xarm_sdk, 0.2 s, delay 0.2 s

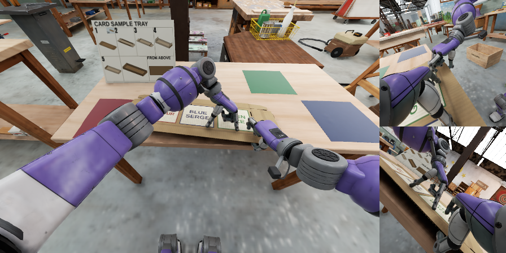R 454 -216 870, 42 11 -90, 87 24 44, 29, tips 17 16 107, 16 77 107, 6 44 74, -10 40 66. L 487 -114 880, -34 5 -94, 10 99 1, 71, tips 15 12 123, 15 -104 124, 6 -44 75, -10 -40 66. Base. Camera 171 3 1275, 62 3 -79, 4 -100 0
right.set_servo_cartesian([453.6, -215.6, 870.1, 154.1, 0.1, 105.4])
right.set_gripper_position(257)
right.move_thumb(16.6, 16.4, 106.7)
right.move_index(16.0, 77.3, 107.4)
right.move_middle(6.4, 43.6, 74.3)
right.move_ring(-9.9, 40.1, 66.3)
left.set_servo_cartesian([487.3, -114.1, 880.1, 179.3, -19.8, 174.2])
left.set_gripper_position(629)
left.move_thumb(15.0, 11.9, 123.1)
left.move_index(15.2, -104.5, 124.1)
left.move_middle(6.3, -43.7, 74.7)
left.move_ring(-10.2, -40.1, 66.2)
base.move(0.0, 0.0, 0.0)

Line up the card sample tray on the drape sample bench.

right.set_servo_cartesian([456.0, -216.6, 870.4, 154.1, 0.1, 105.4])
right.set_gripper_position(260)
right.move_thumb(15.7, 14.7, 105.6)
right.move_index(16.0, 76.8, 107.3)
right.move_middle(6.4, 43.8, 74.7)
right.move_ring(-9.9, 40.1, 66.4)
left.set_servo_cartesian([487.7, -114.1, 871.5, 178.9, -19.9, 174.4])
left.set_gripper_position(636)
left.move_thumb(14.9, 11.9, 123.2)
left.move_index(15.2, -106.9, 124.0)
left.move_middle(6.6, -43.3, 75.2)
left.move_ring(-10.3, -40.2, 66.5)
base.move(0.0, 0.1, 0.0)
